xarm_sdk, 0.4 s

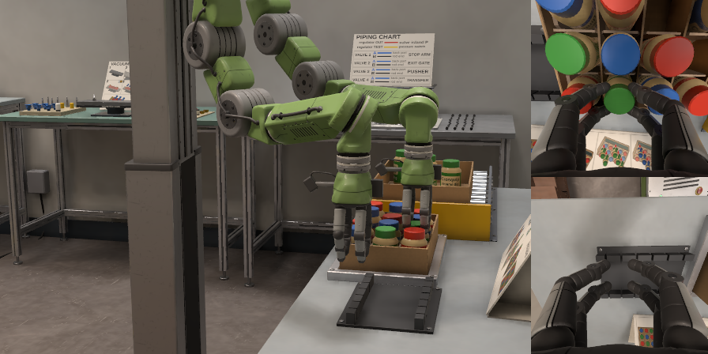R 363 -441 62, 0 -1 -100, 9 100 0, 24, tips 19 -20 146, 18 20 146, -18 20 146, -18 -20 147. L 481 -133 36, 0 0 -100, 10 99 0, 23, tips 19 19 146, 18 -20 146, -18 -18 146, -18 18 146. Base. Camera 454 -1881 474, -17 97 -19, 99 17 -1
right.set_servo_cartesian([363.4, -441.3, 61.7, -179.7, 0.2, 174.8])
right.set_gripper_position(160)
right.move_thumb(18.5, -19.9, 146.4)
right.move_index(18.4, 19.9, 146.2)
right.move_middle(-18.4, 19.5, 146.2)
right.move_ring(-18.4, -20.3, 146.6)
left.set_servo_cartesian([481.5, -133.0, 36.1, -179.9, 0.2, 174.0])
left.set_gripper_position(155)
left.move_thumb(19.3, 18.7, 145.6)
left.move_index(18.4, -20.4, 145.8)
left.move_middle(-18.4, -18.4, 145.5)
left.move_ring(-18.4, 17.9, 145.6)
base.move(0.0, 0.0, 0.0)

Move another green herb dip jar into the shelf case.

right.set_servo_cartesian([363.3, -441.4, 61.7, -179.6, 0.2, 174.8])
right.set_gripper_position(163)
right.move_thumb(18.5, -19.5, 146.1)
right.move_index(18.4, 20.1, 146.2)
right.move_middle(-18.4, 19.8, 146.3)
right.move_ring(-18.4, -20.6, 145.8)
left.set_servo_cartesian([481.1, -132.5, 33.3, -179.9, 0.1, 174.0])
left.set_gripper_position(176)
left.move_thumb(19.4, 20.7, 145.8)
left.move_index(18.4, -21.4, 145.9)
left.move_middle(-18.4, -19.4, 145.5)
left.move_ring(-18.4, 19.9, 145.9)
